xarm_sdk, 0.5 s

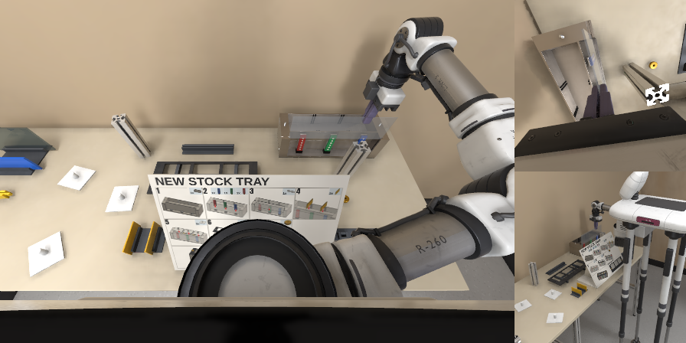R 702 -335 193, 0 0 -100, -100 1 0, 2. Base. Head 0 57. Camera 240 0 614, 54 0 -84, 0 -100 0
arm.set_servo_cartesian([701.9, -335.3, 193.3, 179.8, 0.1, -90.6])
arm.set_gripper_position(17)
base.move(0.0, 0.0, 0.0)
head.move(0.0, 57.3)

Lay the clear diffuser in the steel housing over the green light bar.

arm.set_servo_cartesian([701.9, -335.3, 175.4, 179.8, 0.2, -90.5])
arm.set_gripper_position(1)
